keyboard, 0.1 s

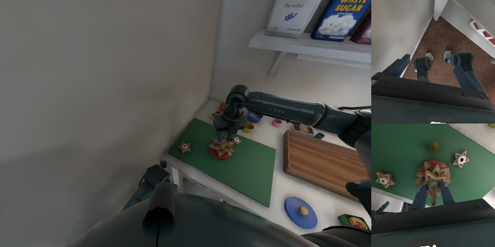R 166 437 353, -1 100 0, 99 1 12, 33. L -84 600 164, 1 100 0, 98 -1 -21, 110. Base. Camera 1314, 0 70 71, 100 0 0

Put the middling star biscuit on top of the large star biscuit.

R> z3
